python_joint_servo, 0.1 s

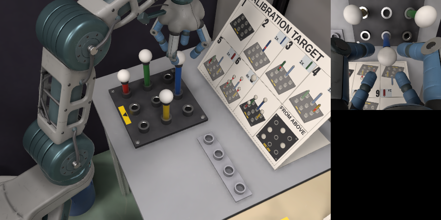R joints 49 -6 15 76 -12 88 -14, 462 -383 207, 1 0 -100, 95 -31 1, 56, tips 0 -38 157, 38 0 157, 0 37 157, -37 0 157. Torso joints 534. Base. Camera -207 -368 823, 60 2 -80, 3 -100 -1
arm.servo_j([0.861, -0.101, 0.264, 1.331, -0.202, 1.538, -0.243])
arm.gripper.move(0.056)
arm.move_thumb(0.000, -0.038, 0.157)
arm.move_index(0.038, 0.000, 0.157)
arm.move_middle(0.000, 0.037, 0.157)
arm.move_ring(-0.037, 0.000, 0.157)
torso.move(0.534)
base.move(0.000, 0.000, 0.000)

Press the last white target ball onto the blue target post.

arm.servo_j([0.794, -0.050, 0.269, 1.267, 0.024, 1.604, -0.454])
